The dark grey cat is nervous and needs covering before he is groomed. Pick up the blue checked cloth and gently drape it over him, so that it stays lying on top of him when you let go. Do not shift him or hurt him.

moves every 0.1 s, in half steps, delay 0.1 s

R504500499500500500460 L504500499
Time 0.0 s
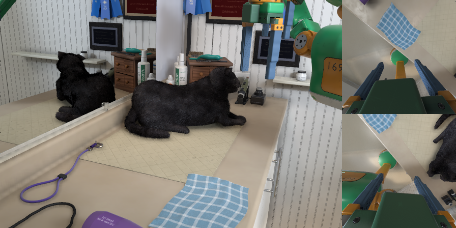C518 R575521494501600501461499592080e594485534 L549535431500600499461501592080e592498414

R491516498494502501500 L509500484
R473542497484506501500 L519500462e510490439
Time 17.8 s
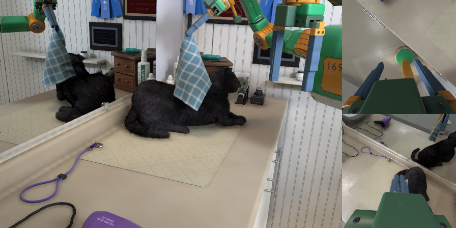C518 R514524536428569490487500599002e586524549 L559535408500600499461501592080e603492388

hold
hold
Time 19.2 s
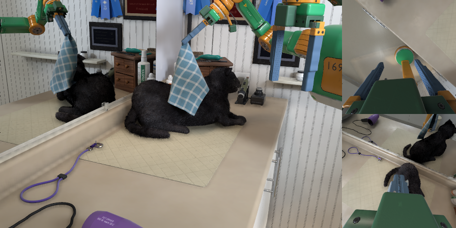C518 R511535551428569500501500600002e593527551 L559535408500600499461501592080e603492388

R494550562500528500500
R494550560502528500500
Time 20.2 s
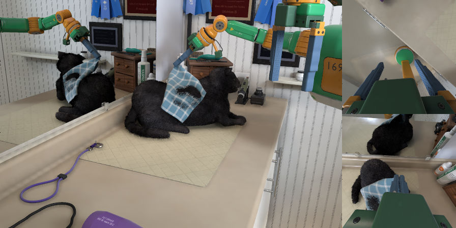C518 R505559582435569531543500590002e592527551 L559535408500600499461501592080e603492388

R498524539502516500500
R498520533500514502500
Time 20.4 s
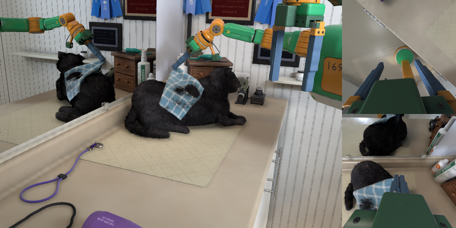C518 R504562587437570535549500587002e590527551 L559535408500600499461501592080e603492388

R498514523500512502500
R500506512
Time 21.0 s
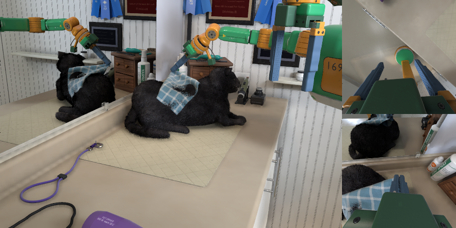C518 R503565592439569539554500584002e588526550 L559535408500600499461501592080e603492388

R482506491 L504500499
R475510489
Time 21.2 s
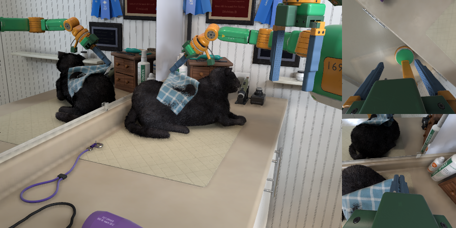C518 R501566591439569539554500584002e586526549 L559535408500600499461501592080e603492388

R471512485
R469512486
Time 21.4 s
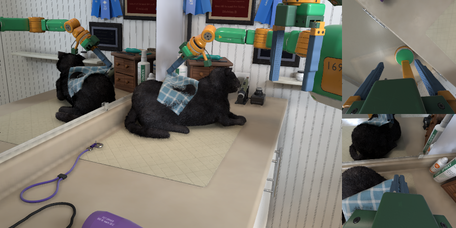C518 R498568590440569539554500584002e583526548 L559535408500600499461501592080e603492388

R471508487500498500500
R479506488
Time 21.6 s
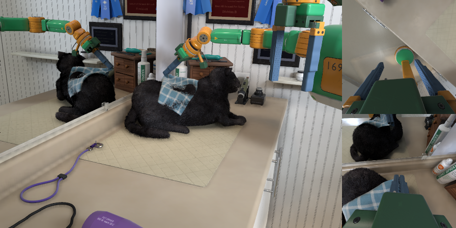C518 R494569588440570539554500584002e579525546 L559535408500600499461501592080e603492388

R486504491
R495502493500500502500
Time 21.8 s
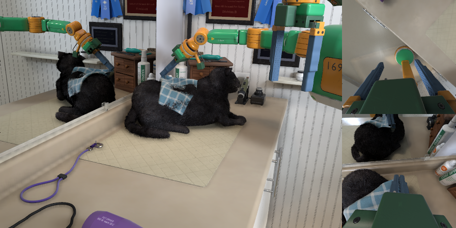C518 R492570588439570539553500585002e576525545 L559535408500600499461501592080e603492388

hold
hold
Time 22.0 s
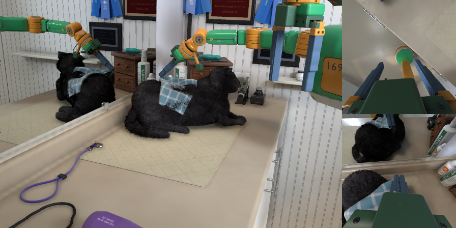C518 R492570587439569539553500585002e576525545 L559535408500600499461501592080e603492388

hold
hold
R504498499500500500540
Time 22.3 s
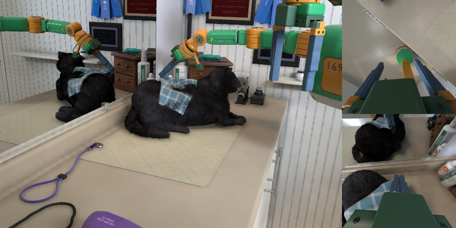C518 R492570587439569539553500585002e576525545 L559535408500600499461501592080e603492388

R504498497500500500540
R504498497500500500538
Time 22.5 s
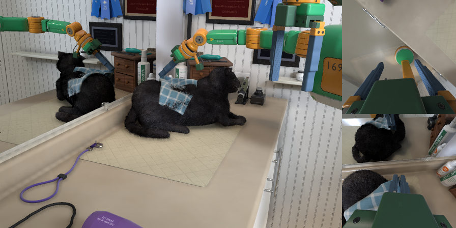C518 R492570587439569538553500585028e576525545 L559535408500600499461501592080e603492388

hold
hold
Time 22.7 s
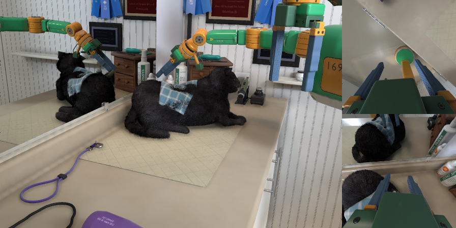C518 R492570587439569538553500585044e576525545 L559535408500600499461501592080e603492388

R509490494
R513480491
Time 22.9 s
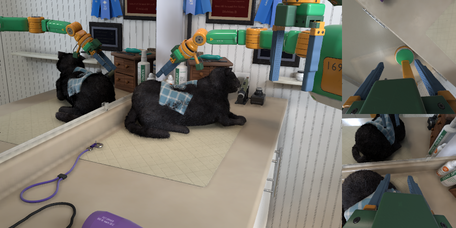C518 R492569587439569538553500585044e577525545 L559535408500600499461501592080e603492388

R518466488
R523456483
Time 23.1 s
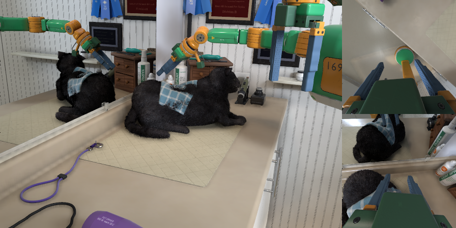C518 R493566586439569539553500585044e579525546 L559535408500600499461501592080e603492388

R530448478500498500500
R534442475
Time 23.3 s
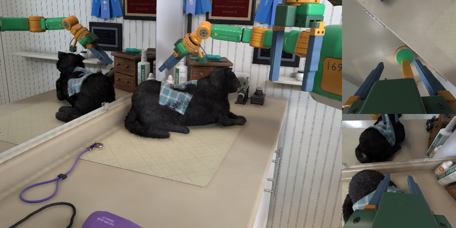C518 R496560584439569538553500585044e583525548 L559535408500600499461501592080e603492388

R535438471500496502500e528508509
R538434466501494504500e525510505
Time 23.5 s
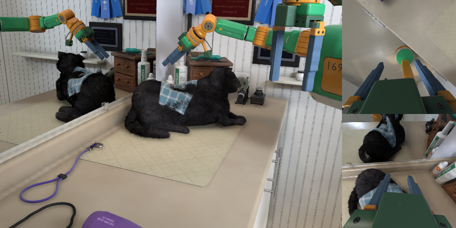C518 R500554581438569538552500585044e586526549 L559535408500600499461501592080e603492388

R542432463503494504500e524512506
R543430461503494504500
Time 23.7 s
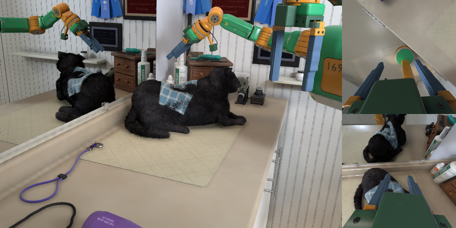C518 R504546578436567537550500586044e589527550 L559535408500600499461501592080e603492388

R541432461503494504500
R538436464503494504500
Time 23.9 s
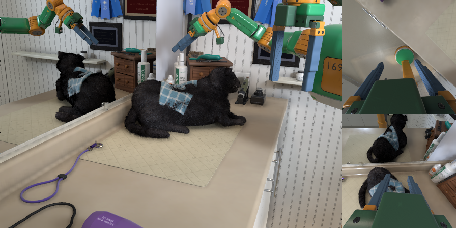C518 R509538574434565537549500587044e591528551 L559535408500600499461501592080e603492388

R533446469500494502500
R526460475500494502500
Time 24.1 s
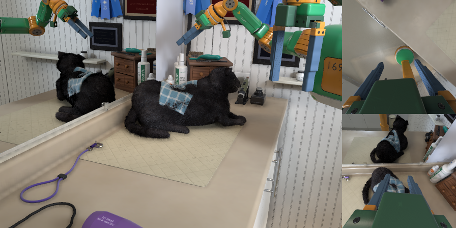C518 R512532571433564536547500588044e591527551 L559535408500600499461501592080e603492388

R515478485
R507492495
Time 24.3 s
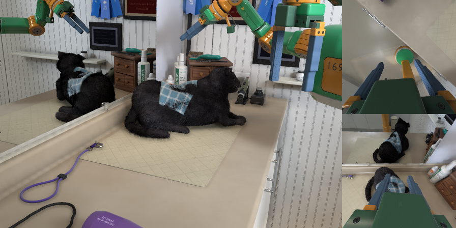C518 R514530569432564535546500589044e591527551 L559535408500600499461501592080e603492388

hold
hold
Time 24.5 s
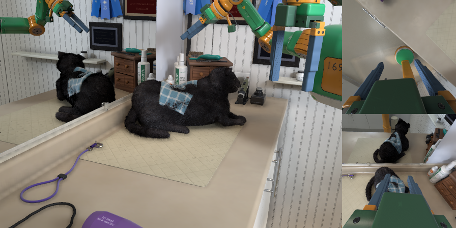C518 R514530569432564535546500589044e591527551 L559535408500600499461501592080e603492388

hold
R504498497
R503498495
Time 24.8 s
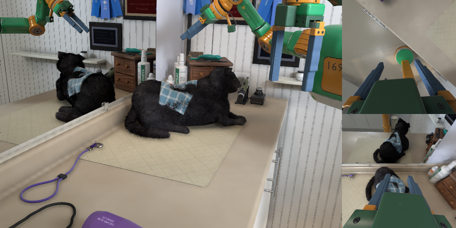C518 R514530569432564535546500589044e591527551 L559535408500600499461501592080e603492388

hold
hold
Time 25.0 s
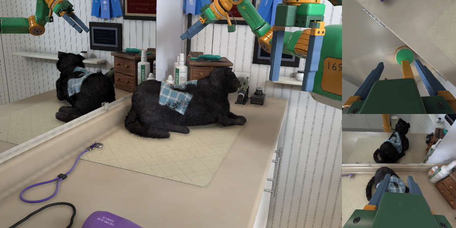C518 R514530569432564535546500589044e591527551 L559535408500600499461501592080e603492388

hold
hold
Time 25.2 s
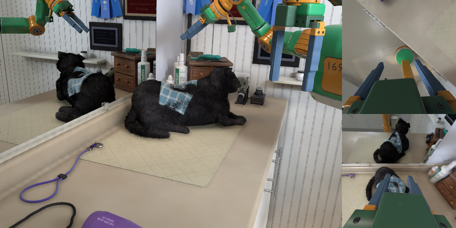C518 R514530569432564535546500589044e591527551 L559535408500600499461501592080e603492388

hold
hold
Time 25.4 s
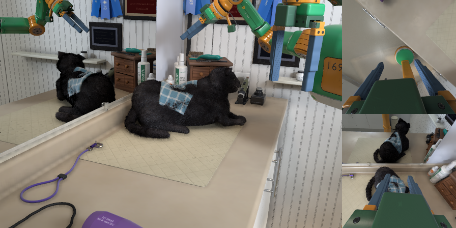C518 R514530569432564535546500589044e591527551 L559535408500600499461501592080e603492388

hold
hold
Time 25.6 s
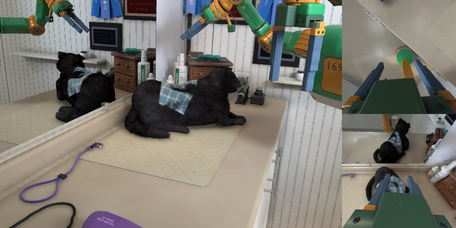C518 R514530569432564535546500589044e591527551 L559535408500600499461501592080e603492388

hold
hold
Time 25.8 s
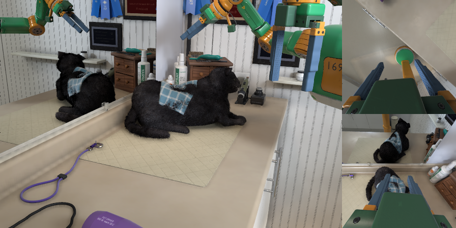C518 R514530569432564535546500589044e591527551 L559535408500600499461501592080e603492388

done
